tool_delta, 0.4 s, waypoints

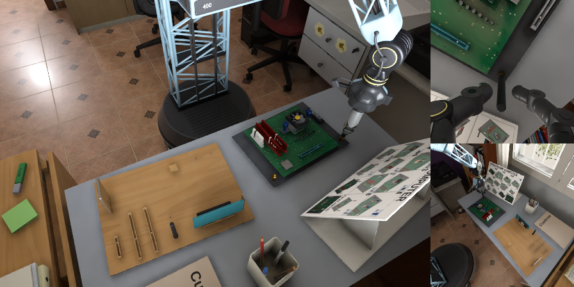R 429 716 626, -1 100 0, 50 0 87, 26, tips 0 -26 175, 30 125 157, 0 24 178, -30 125 157. Camera 1552, -1 79 61, 100 1 0

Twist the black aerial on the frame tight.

R501498499500499405501t500500500i500499500m500501500r500499501
